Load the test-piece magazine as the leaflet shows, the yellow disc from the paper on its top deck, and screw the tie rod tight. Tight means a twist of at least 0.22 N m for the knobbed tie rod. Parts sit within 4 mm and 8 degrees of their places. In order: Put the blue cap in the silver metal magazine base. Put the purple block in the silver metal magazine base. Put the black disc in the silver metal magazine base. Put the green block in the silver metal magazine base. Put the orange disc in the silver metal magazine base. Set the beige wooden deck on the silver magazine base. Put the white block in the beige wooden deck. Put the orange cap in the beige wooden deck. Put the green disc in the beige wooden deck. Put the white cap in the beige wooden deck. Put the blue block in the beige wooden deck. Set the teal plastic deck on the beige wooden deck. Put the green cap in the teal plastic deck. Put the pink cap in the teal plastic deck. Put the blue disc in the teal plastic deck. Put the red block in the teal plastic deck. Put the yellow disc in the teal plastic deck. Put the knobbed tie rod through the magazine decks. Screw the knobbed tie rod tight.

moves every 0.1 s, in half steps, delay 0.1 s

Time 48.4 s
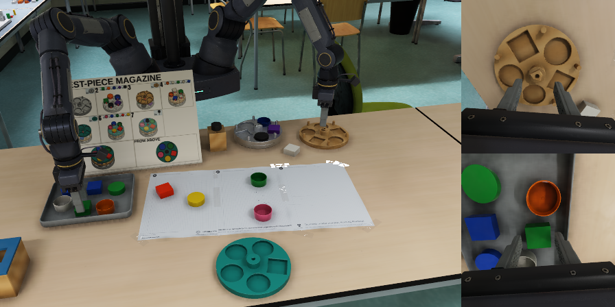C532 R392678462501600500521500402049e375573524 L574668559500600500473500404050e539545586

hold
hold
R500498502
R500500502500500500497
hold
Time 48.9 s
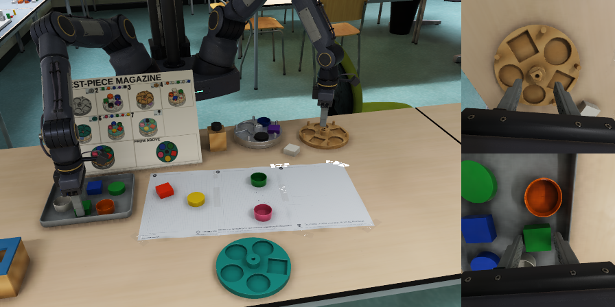C532 R392680461501600500521500402049e375576524 L574668560500600500473500404050e539544586

hold
hold
R500498502500500500497
hold
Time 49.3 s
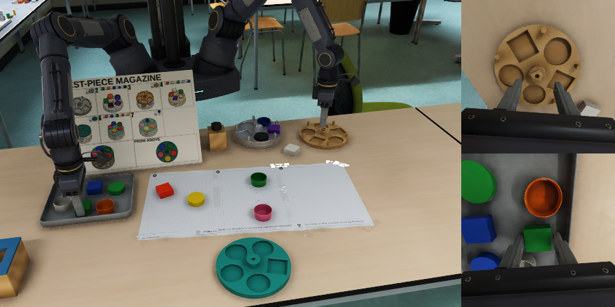C532 R392680461500600500521500402046e375576524 L574668559500600500473500404050e539544586

R500498502500500500497
hold
R500498502498500500497
hold
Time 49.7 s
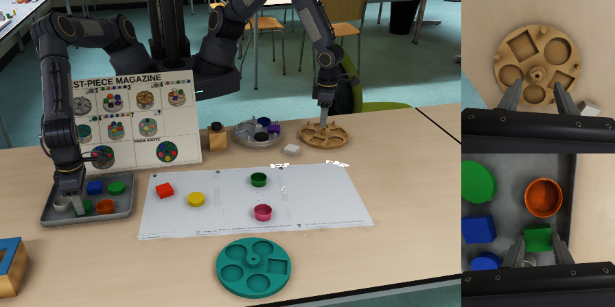C532 R392680462500600500521500402041e375576524 L574668559500600500473500404050e539545586

R500498502500500500497
R500498502500500500497
R500498502500500500497
hold
hold
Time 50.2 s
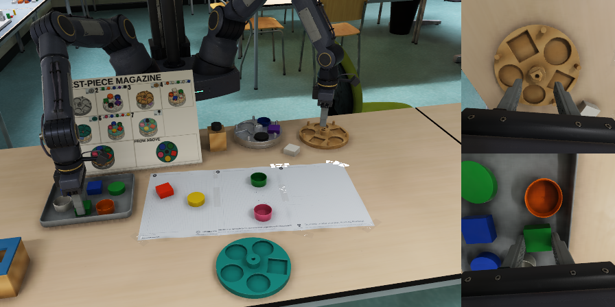C532 R392680462500600500521500402041e375575524 L574668559500600500473500404050e539545586

R500490502
R498480502
R498462502
R497446504
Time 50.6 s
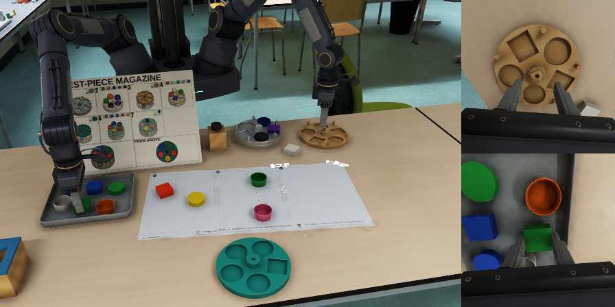C532 R392677462500600500521500402041e375574524 L574668559500600500473500404050e539544586

R507430507
R522422513
R552438525
R579462534
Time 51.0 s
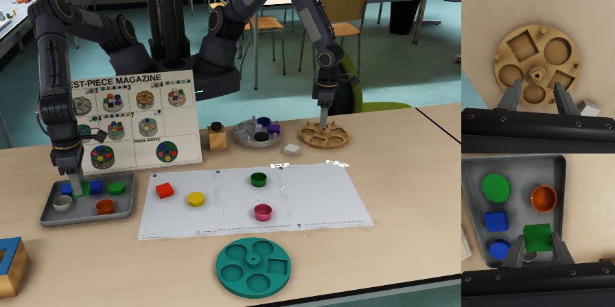C532 R395663463500600499521499402041e375565528 L574668560500600500473500404050e539544586

R590478539
R590482541
R590482547
R589480547
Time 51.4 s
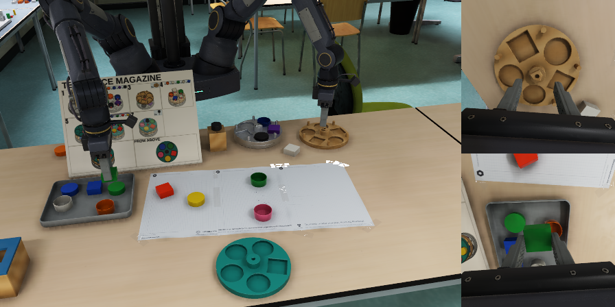C532 R414658472500600500521499402041e383557530 L574668559500600500473500404050e539545586

R587482544
R587484542
R588484540
R587486544
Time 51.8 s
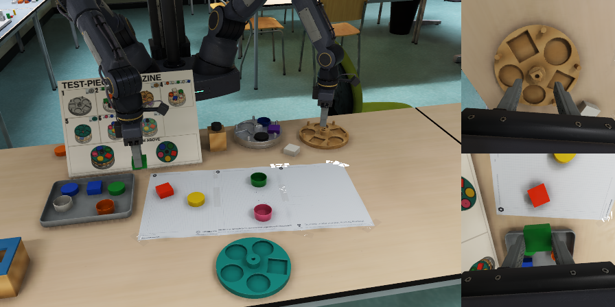C532 R433654481500600499521499402041e392552533 L574668560500600500473500404050e539545586

R588484550500498500500
R587482552
R586484550500496498500
R588488550500496498500
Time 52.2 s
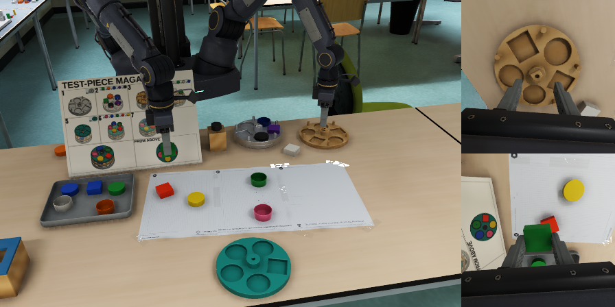C532 R452651492500600499522499402041e402549535 L574668560500600500473500404050e539545586

R586490548500496500500
R588492550500494500500
R582492557500492500500
R577492565500490498500
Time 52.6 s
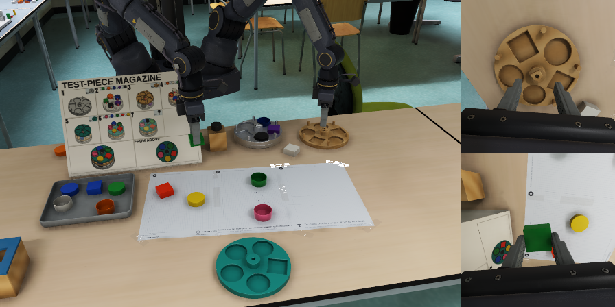C532 R469650501500600499525499403041e414549538 L574668560500600500473500404050e539545586

R576494568500488498500
R572498568500488500500
R572500568500486500500
R568498569500486498500
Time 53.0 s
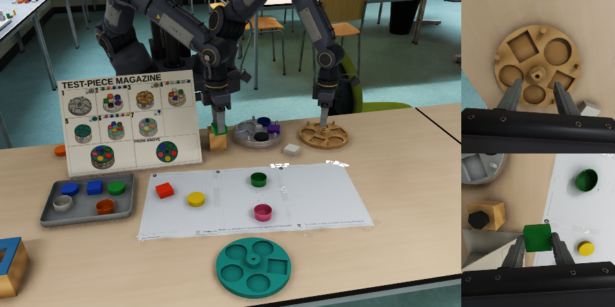C532 R488649517500600500534500406041e425549543 L574668560500600500473500404050e539545586

R563500574500486498500
R557504581500486500500
R546508587500488500500
R533514588500492500500
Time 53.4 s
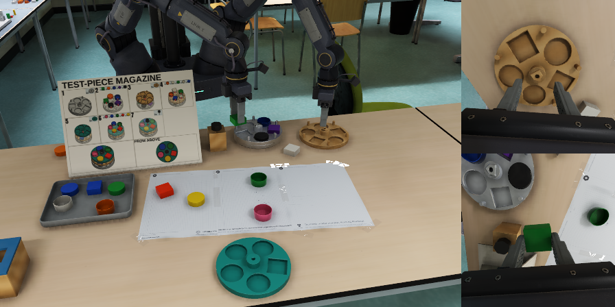C532 R501650533500600500544500410041e435550548 L574668560500600500473500404050e539544586

R518520591
R506526589500498500500
R502534572
R498544551
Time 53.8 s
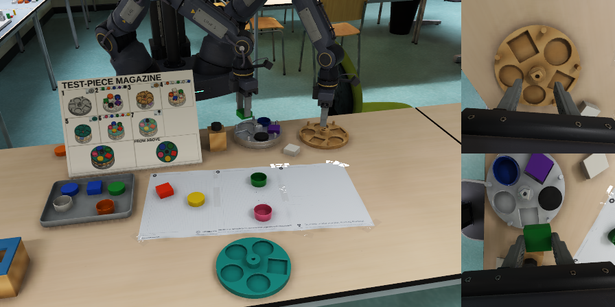C532 R505655552500600500546500411041e442548556 L574668560500600500473500404050e539544586

R497550526
R498548508
R500548502
R500546498500500498500
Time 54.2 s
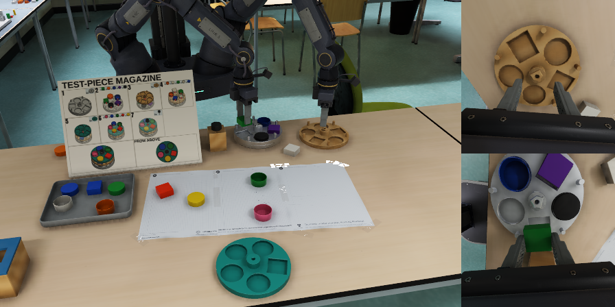C532 R505666557500600500546500411041e447552558 L574668560500600500473500404050e539545586

R498536498
R498522498
R498510500
hold
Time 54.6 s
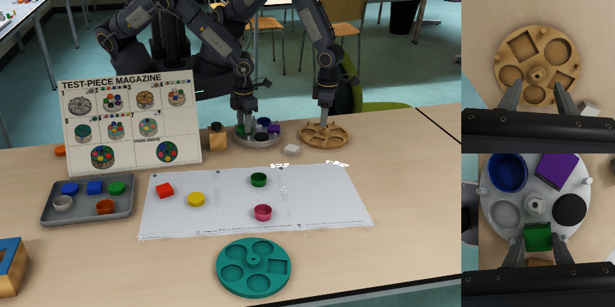C532 R505673556501600500546500411041e450557556 L574668560500600500473500404050e539544586

hold
hold
R498498502500498500500
R498500500
hold
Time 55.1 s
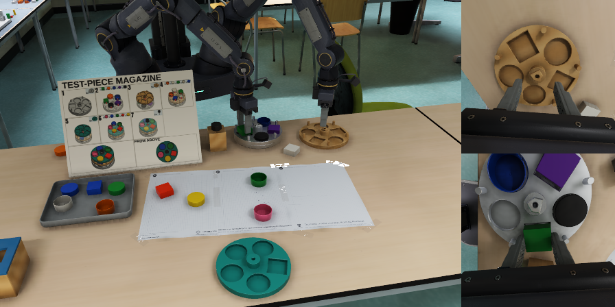C532 R505673556501600500547500412041e450558556 L574668560500600500473500404050e539544586

R498500502
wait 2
R496500501
R496504501
hold
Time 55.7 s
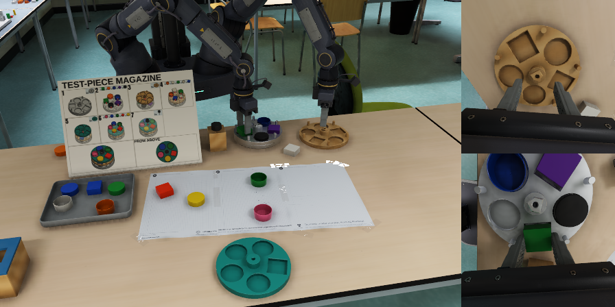C532 R505674556501600500547500412041e450558556 L574668560500600500473500404050e539544586

hold
hold
R498502502
R498506502
R500508502
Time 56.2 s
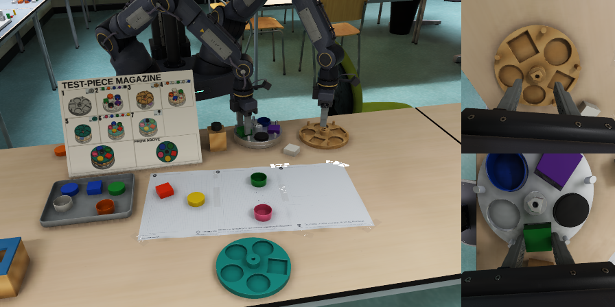C532 R505674556501600500547500412041e450558556 L574668560500600500473500404050e539544586

R500506502
hold
R498500502
hold
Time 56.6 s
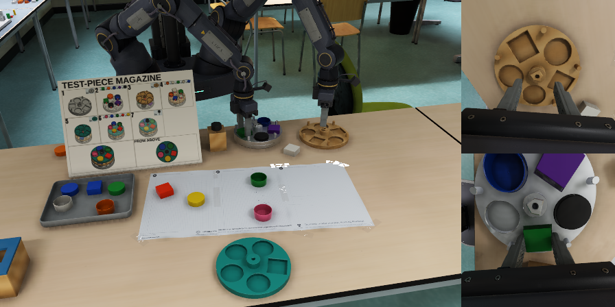C532 R505676556501600500547500412041e451559556 L574668560500600500473500404050e539544586

hold
R498500502500500500507
hold
hold
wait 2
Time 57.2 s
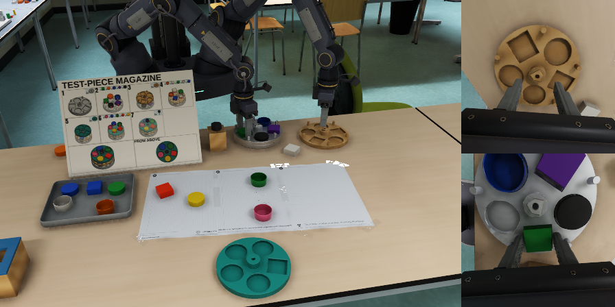C532 R505676556500600500547500412048e451560556 L574668560500600500473500404050e539544586

hold
R498490502
R498480502
R500462500
R502446500
R503426496
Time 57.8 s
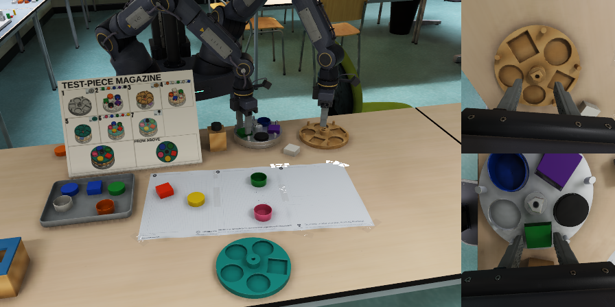C532 R505672556500600500547500412048e450557556 L574668560500600500473500404050e539545586

R501416486
R501426455
R503450427
R503470405
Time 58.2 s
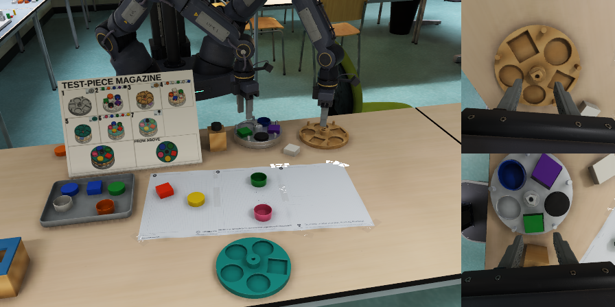C532 R506656552501600500547500412048e443550556 L574668560500600500473500404050e539544586

R499484404500500500505
R480488408500502500500
R461488412498504500504
R441492419498506500500 L498498502
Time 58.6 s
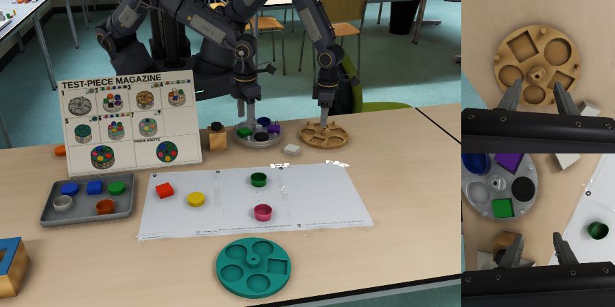C532 R505652532500600501547500412048e439554548 L574668559500600500473500404050e539545586

R427498428500508500500
R416500440500508500500e441490468
R412500452498508500504
R408500453498510500500
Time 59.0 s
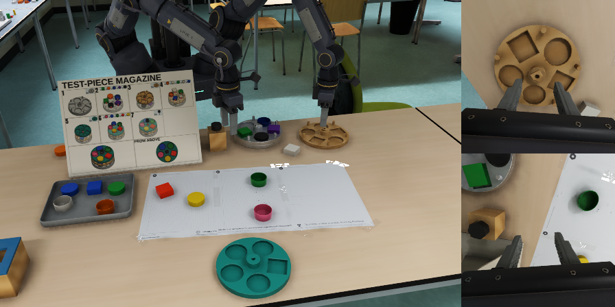C532 R491651516500600500542500409052e428552542 L574668560500600500473500404050e539544586

R408498451500510500506
R410496449500508500500
R408498449500508500500
R408498451500508500500
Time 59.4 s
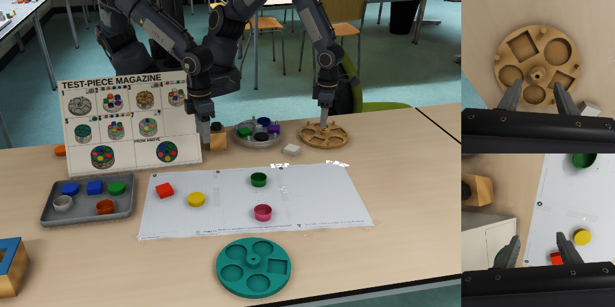C532 R472651505501600500536499407058e415549538 L574668560500600500473500404050e539544586

R407496455500508500504
R409496457500506498500
R408498461500506498500
R407500465500506498500
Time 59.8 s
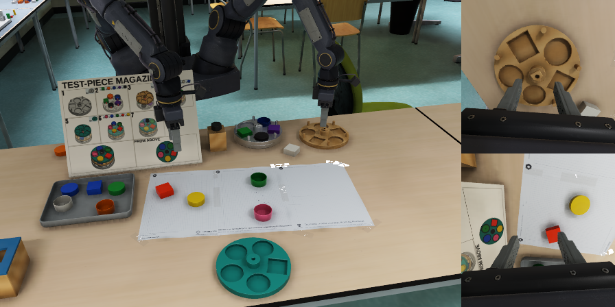C532 R453651494501600500531499405062e402548536 L574668560500600500473500404050e539544586

R407502467500506498500
R405500466501504496500
R404498468501504496505
R402500472501504496500
